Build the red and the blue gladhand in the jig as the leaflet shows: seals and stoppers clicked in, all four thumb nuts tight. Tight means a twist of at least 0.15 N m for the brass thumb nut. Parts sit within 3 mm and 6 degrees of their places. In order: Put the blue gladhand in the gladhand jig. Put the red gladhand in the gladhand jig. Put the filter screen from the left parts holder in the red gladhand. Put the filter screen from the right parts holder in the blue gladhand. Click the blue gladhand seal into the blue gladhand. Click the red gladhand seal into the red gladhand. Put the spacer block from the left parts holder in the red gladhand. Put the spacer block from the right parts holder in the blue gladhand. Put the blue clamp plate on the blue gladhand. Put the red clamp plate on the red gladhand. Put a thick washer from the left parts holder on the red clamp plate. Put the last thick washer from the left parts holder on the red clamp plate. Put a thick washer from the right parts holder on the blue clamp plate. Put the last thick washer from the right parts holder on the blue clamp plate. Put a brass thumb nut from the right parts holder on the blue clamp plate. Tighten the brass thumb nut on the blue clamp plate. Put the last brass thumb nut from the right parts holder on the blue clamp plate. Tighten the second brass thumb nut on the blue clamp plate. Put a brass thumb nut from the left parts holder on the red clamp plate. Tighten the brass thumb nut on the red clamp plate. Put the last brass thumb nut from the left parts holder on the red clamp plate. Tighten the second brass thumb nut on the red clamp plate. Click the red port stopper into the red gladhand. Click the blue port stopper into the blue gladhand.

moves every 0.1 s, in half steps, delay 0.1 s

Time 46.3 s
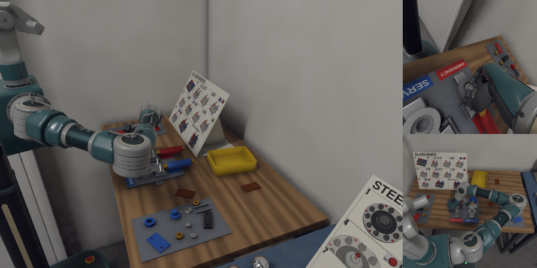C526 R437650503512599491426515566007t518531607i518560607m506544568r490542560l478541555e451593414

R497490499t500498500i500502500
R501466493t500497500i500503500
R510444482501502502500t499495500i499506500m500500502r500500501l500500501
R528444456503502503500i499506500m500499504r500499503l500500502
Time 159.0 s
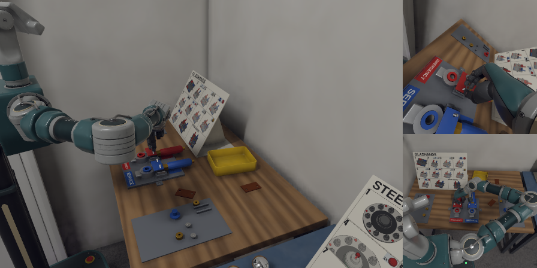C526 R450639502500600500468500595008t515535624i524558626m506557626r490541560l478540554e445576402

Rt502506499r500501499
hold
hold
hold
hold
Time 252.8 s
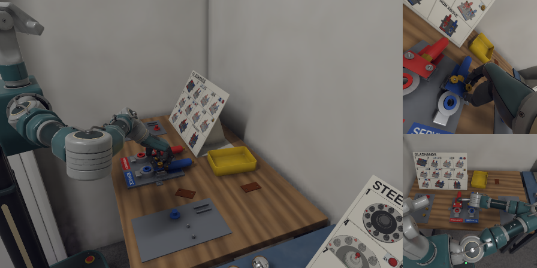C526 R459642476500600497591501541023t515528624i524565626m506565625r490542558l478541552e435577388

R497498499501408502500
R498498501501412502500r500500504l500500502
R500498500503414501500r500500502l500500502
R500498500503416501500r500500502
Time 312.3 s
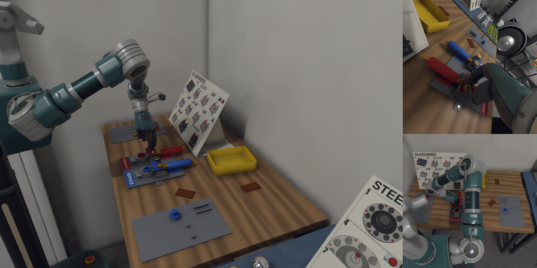C526 R445641513498600498539499408012t514533624i524560625m506560625r490543556l478542551e443544475

R500500500499410498500t500499500i500501500m500501500e515506465
R497500499500386500500t500499500i500502500m500502500e529518438
R495502498500382500500t500499500i500503501m500502500e543542412
R495502498500382500500t499498500i500502500m500502500e539542398
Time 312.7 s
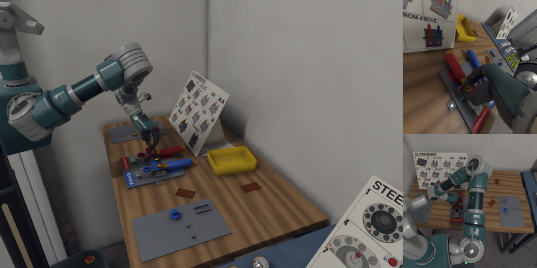C526 R446641513499600497585499447017t515530624i523561625m506562625r490543556l478542551e447546468

R495500498500382500500m500502500e529538385
R496498500500382500500t499499499e520538367
R493500499501382502500e513558346
R497500497501382502500m500502500r500499501l500499501e497558341
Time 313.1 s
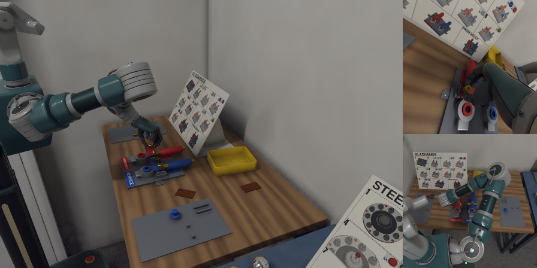C526 R446641513501600498597499525021t514528624i523563625m506564625r490543556l478542551e453553446

R498500496500384500500t501500500i500501500r500500503
R499498498500392500500r500500504l501497503
R497500499501402502500r500500503l501499505e472494425
R497500499501416502500
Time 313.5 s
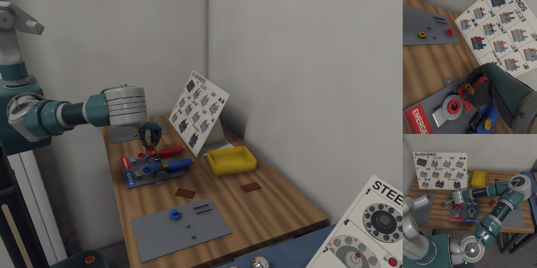C526 R445642512502600499545500589022t514528624i524564625m506566625r490543560l479539554e450560417

R498498501501430502500r500499502
R500498500501442502500i500500501l500500501
R500498500501448502500e497492497
R500500500500448500500r500499501e505532487
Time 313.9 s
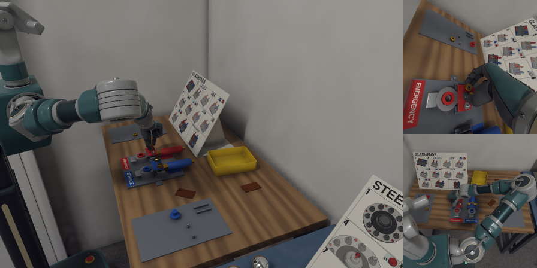C526 R445641512502600500508500600023t515528624i524565625m506566625r490542562l478540556e448556415

R498500501500442500500e512566483
R498500501499436503500i500501500r500500502l501500501
R496500502499432503500r500500502l500500502
R496500502500422500500
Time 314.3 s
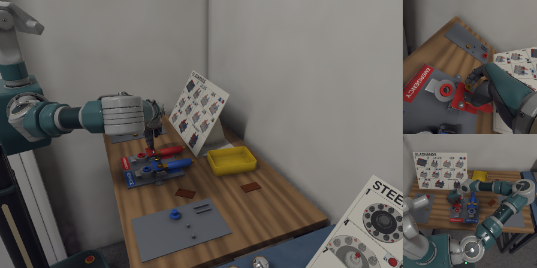C526 R446641512501600500468500595023t515528624i524565626m506566625r490541563l479540557e450564414

R496500502500406500500r500499501l500500501
R498500501498392501500r500499501e528526575
R496500502498384501500r500499501l501500501
R497498503498382501500r500500501e524510604
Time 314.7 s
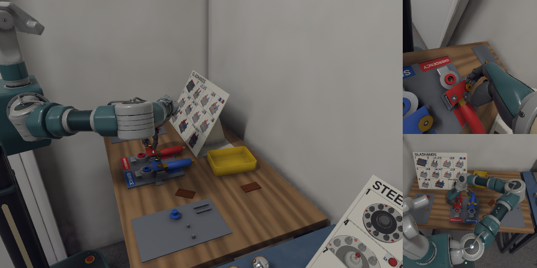C526 R446642512500600501417500556023t515528624i524565626m506566625r490540565l478540558e454572423

R496500502498382501500r500500501
R497500503497382499500e510502608
R496500502497382499500
R497498503497380497500e497492598
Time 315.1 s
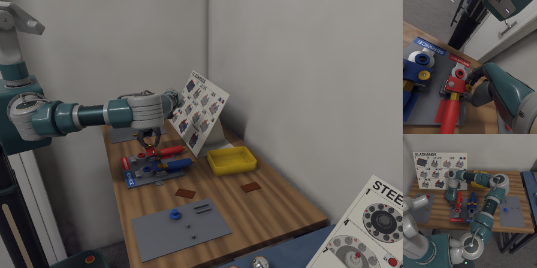C526 R446642512499600501405499469023t515528624i524565626m506566625r490540566l479540559e458574447

R496500502497380497500
R499500503498398496500e491482566
R498498501498440496500
hold
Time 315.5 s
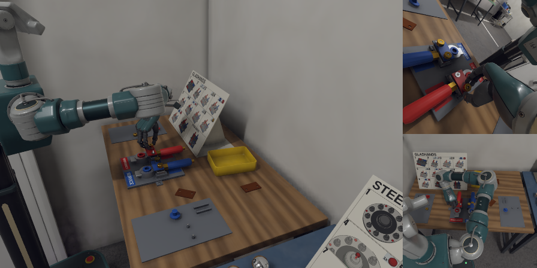C526 R445642513499600501443500418023t515528624i524565626m506566625r490540566l479540559e457572458

R499500498
hold
hold
hold
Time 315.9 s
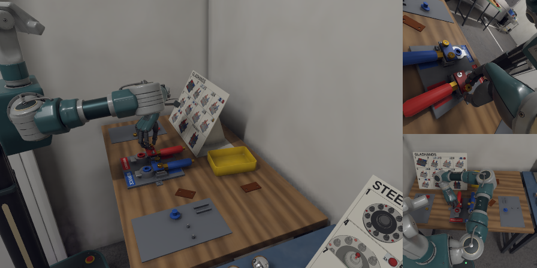C526 R446642513500600500446500416023t515528624i524565626m506566625r490540566l479540559e456571460

R496500502500502500500t500503501i500494500m500495500
R498500501500504500500
R497500499500504500500t500504501m500495500
R497498499500506500500t500501499i500497499m500499499
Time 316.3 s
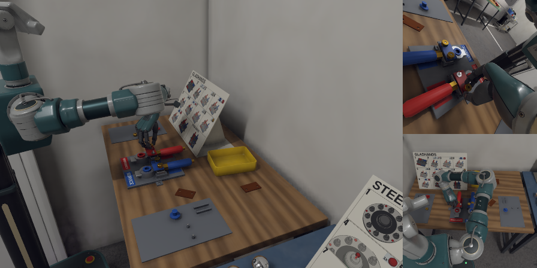C526 R446642513500600500444500417017t515530625i524562626m506562626r490540566l479540559e456571460

R496498502500510500500t501508497i499495498m500497498r500500499l500500499
R498500501500522500500t502516495i499492497m500494497r500500497l500500497
R497500499501556497500t503522492i498488496m500490496
R499500498501592497500r500500497e507510444
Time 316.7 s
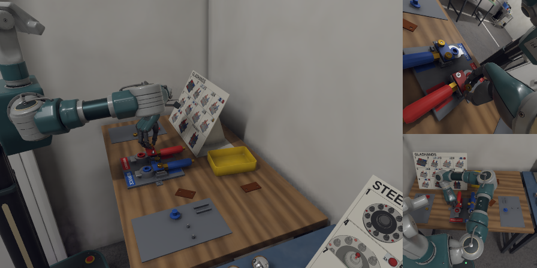C526 R446642513500600500430500429012t514533624i524559625m506560625r490540563l479540557e457572457

R498498496502612499500r500500497l501501498
R498498496502616499500t504522492i497489496m499490496l501501498e503504415
R498500496502618499500t505523491i497488495m499489495r500500497l501501498
R497498499502618499500l500500498e490494397
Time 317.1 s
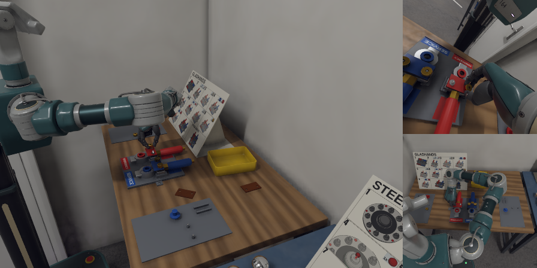C526 R446642512501600499401501489011t513534623i524559625m505560625r490540561l479540555e458573445

R497500499503618501500t506521492m500490495r500501497l500500498
R497498499502616499500t506520493i498490496m501490496l500500498e477490398
R497498499502614499500t506519493m501491496r500501498e473482407
R497498499501610497500t506517494r500501499l500501499
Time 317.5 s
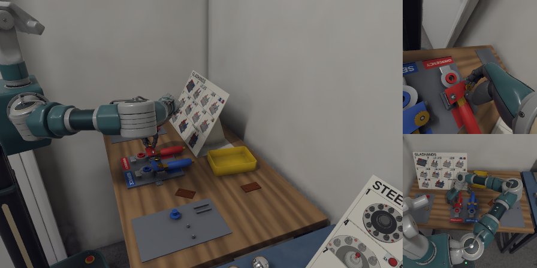C526 R446642512500600499429501571011t513534623i524559625m506561625r490541557l479541552e454571421

R497498499502596499500l500501499
R497498499502578499500t505516494m499491496r499501499e480464465
R497500499501566497500r499501499
R497500499501562497500t504517494e488470488
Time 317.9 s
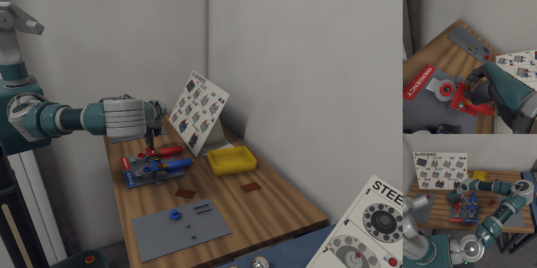C526 R446642512499600499480500598011t515534623i524560625m505560625r490542556l478542551e450564414

R496500500501562497500t504519493i498487496m500490496r500501499e492500484
R496500500499562498500t504521492i497487495m500490495e500530485
R494500501499564498500e505546487
R495500503500572500500t504520493i497487495m500490496e510556498
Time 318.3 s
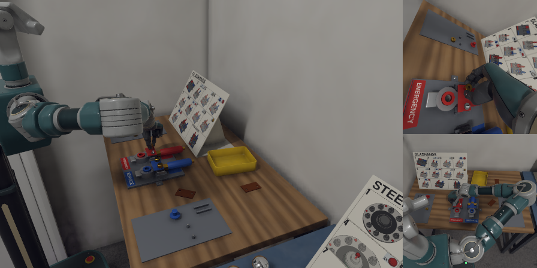C526 R445642512500600499517501599011t515534623i524560625m505560624r490543556l478542551e449565412

R496498502502586499500t504519493m500491496
R496498502501598497500
R497500503501608497500
R497500503501614497500t503518494i497488496m500492497
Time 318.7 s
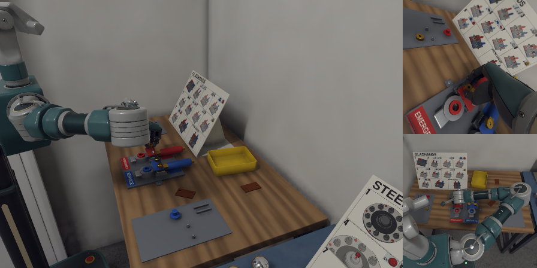C526 R445642512500600500570500572011t515534623i524559625m505560624r490543556l478542551e452573416

R497498503500616500500i498489496e528506623
R497500503500618500500t504517494m500493497
R497500503499618498500t504516494i498490496e511488625
R497500503497616499500t504515495i498492497m500494497e495450623
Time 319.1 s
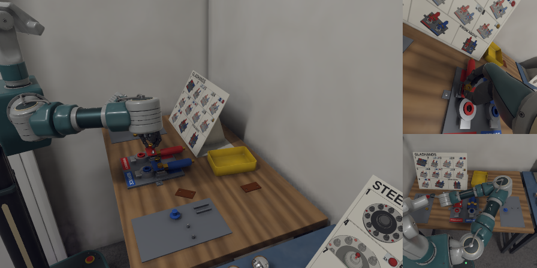C526 R445642512500600501599501490011t514533624i524559625m505559624r490543556l478542551e458575444

R499500503497616499500t504516495i498491497e482420614
R498498501498608501500t505518494m500493497e478430585
R498498501500576500500t505519493i497490496e481456555
R498498501500546500500e487474530
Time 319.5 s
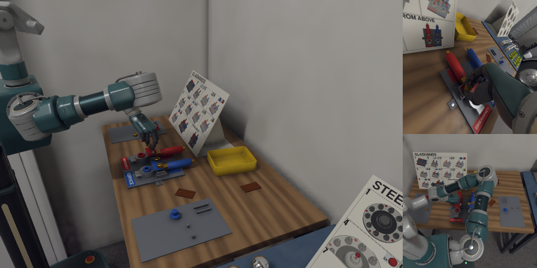C526 R445642513500600500573500432011t514534624i524559625m505560624r490543556l478542551e455564460

R498498501500530500500t505518494
R498498501498526501500t505519493i498489496m500492496e497496512
R491502504497522503500e475444536
R496500500499524503500e436378562
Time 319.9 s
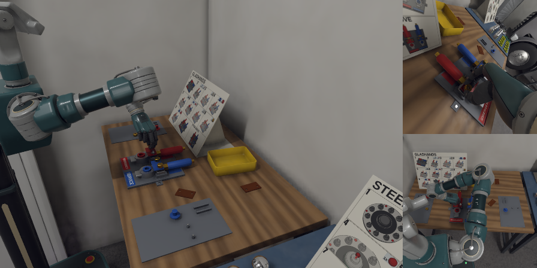C526 R445642513500600500557499418011t514533624i524559625m505560624r490543556l478542551e453561464

R500496500502526499500e431384560
R502496499501528497500t504520492i497487495m500491496e448430544
R502498499500524500500e463460535
R502498499500516500500
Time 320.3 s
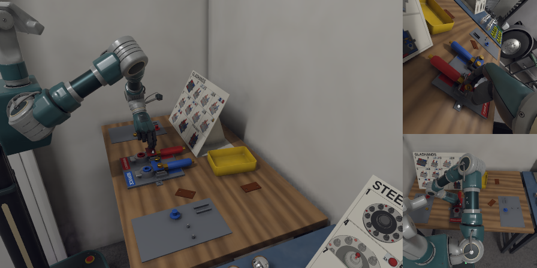C526 R445642513500600500542500409011t515534623i523559625m505560624r490543556l478542551e442542475

Rt505521492i498487495e487488510
hold
hold
hold
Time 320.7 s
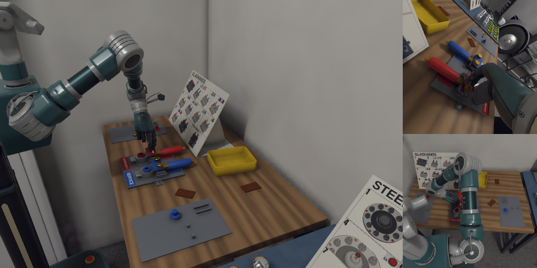C526 R445642513500600500538500407011t514533623i524559625m505560624r490543556l478542551e438538478

R500498500500496500500t502511497i499494498m500496498e506506495
R500498500500486500500t499500500i499500500m500499500e514512487
R499498498498448501500t500499500i500501500m500501500e532524463
R497500499498408501500t501499500i500502500m500502500e547538439
R496500500498386501500t501499500i500502500m500503500e559558413
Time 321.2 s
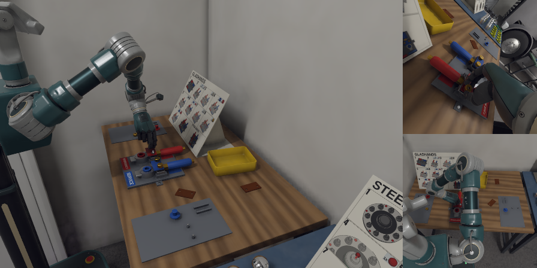C526 R445642513500600500550500413014t513531624i523560625m505560624r490543556l478542551e441540475

R496500500500382500500t500499499i500503500m500503500e558568396
R497500499500382500500t499499499m500501500e544554390
R496500500500382500500e529540381
R494498501500382500500e518542366
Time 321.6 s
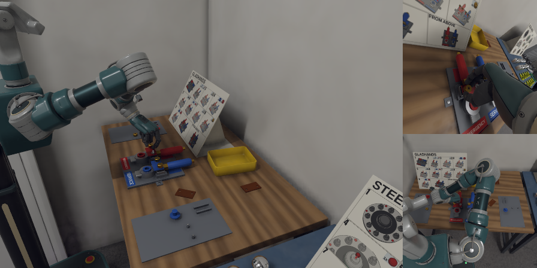C526 R446642512499600500597501474020t515529624i524562625m505563624r490543556l478542551e451551456

R493500499500380500500t499501500e508560346
R497498497500380500500i500502500m500501500r500499502l500499502e493558342
R498498496500382500500t500500501m501502501r500499503l501497503
R499498498500394500500r500499503
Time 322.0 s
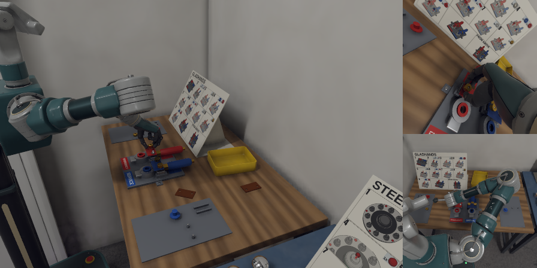C526 R445642512499600499585501553020t514529623i524564625m505563624r490542556l478541551e453560429

R498500501501406502500i500501500l501498503e475496432
R498500501501416502500t501500500r500500502l500500502
R498498501503428501500r500500502
R500496500503440501500
